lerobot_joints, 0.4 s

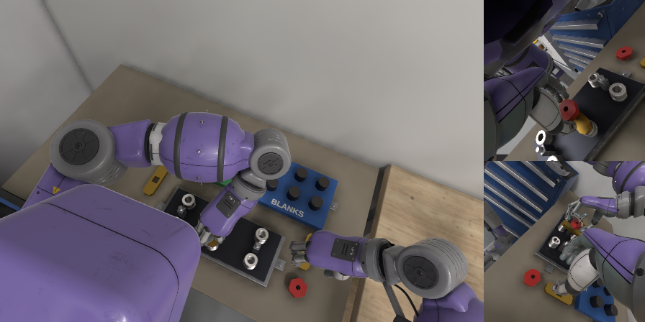R joints 149 70 -102 111 131 -75 -52, 423 -210 122, 0 0 -100, -1 100 0, 45, tips 15 17 125, 23 77 125, 6 77 125, -10 40 66. L joints 136 9 -94 78 134 -113 -124, 422 -1 100, -1 -1 -100, 94 -34 0, 46, tips 15 -16 124, 24 -77 125, 7 -77 125, -10 -40 66. Torso joints 330. Camera 262 -84 709, 46 15 -87, 42 -91 7
{"right_j1.pos": 149.1, "right_j2.pos": 70.3, "right_j3.pos": -102.0, "right_j4.pos": 110.7, "right_j5.pos": 131.0, "right_j6.pos": -74.7, "right_j7.pos": -51.6, "right_grip.pos": 47, "right_thumb_x.pos": 15.0, "right_thumb_y.pos": 16.7, "right_thumb_z.pos": 124.8, "right_index_x.pos": 23.2, "right_index_y.pos": 76.9, "right_index_z.pos": 125.4, "right_middle_x.pos": 6.2, "right_middle_y.pos": 76.9, "right_middle_z.pos": 125.4, "right_ring_x.pos": -10.0, "right_ring_y.pos": 40.1, "right_ring_z.pos": 66.2, "left_j1.pos": 136.5, "left_j2.pos": 8.6, "left_j3.pos": -94.4, "left_j4.pos": 78.2, "left_j5.pos": 133.9, "left_j6.pos": -113.2, "left_j7.pos": -124.2, "left_grip.pos": 48, "left_thumb_x.pos": 14.9, "left_thumb_y.pos": -16.5, "left_thumb_z.pos": 124.3, "left_index_x.pos": 23.9, "left_index_y.pos": -76.8, "left_index_z.pos": 125.2, "left_middle_x.pos": 6.7, "left_middle_y.pos": -77.5, "left_middle_z.pos": 125.4, "left_ring_x.pos": -10.1, "left_ring_y.pos": -40.3, "left_ring_z.pos": 65.7, "t1.pos": 330.3}

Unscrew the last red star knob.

{"right_j1.pos": 149.1, "right_j2.pos": 70.3, "right_j3.pos": -102.0, "right_j4.pos": 110.8, "right_j5.pos": 131.0, "right_j6.pos": -74.7, "right_j7.pos": -51.6, "right_grip.pos": 47, "right_thumb_x.pos": 15.1, "right_thumb_y.pos": 16.6, "right_thumb_z.pos": 124.8, "right_index_x.pos": 23.2, "right_index_y.pos": 77.1, "right_index_z.pos": 125.5, "right_middle_x.pos": 6.2, "right_middle_y.pos": 77.1, "right_middle_z.pos": 125.4, "right_ring_x.pos": -10.0, "right_ring_y.pos": 39.8, "right_ring_z.pos": 66.5, "left_j1.pos": 139.2, "left_j2.pos": 18.0, "left_j3.pos": -98.3, "left_j4.pos": 84.1, "left_j5.pos": 141.8, "left_j6.pos": -94.8, "left_j7.pos": -99.3, "left_grip.pos": 21, "left_thumb_x.pos": 16.1, "left_thumb_y.pos": -31.5, "left_thumb_z.pos": 122.1, "left_index_x.pos": 23.6, "left_index_y.pos": -67.6, "left_index_z.pos": 125.3, "left_middle_x.pos": 6.2, "left_middle_y.pos": -68.4, "left_middle_z.pos": 123.8, "left_ring_x.pos": -10.0, "left_ring_y.pos": -40.3, "left_ring_z.pos": 64.1, "t1.pos": 329.6}
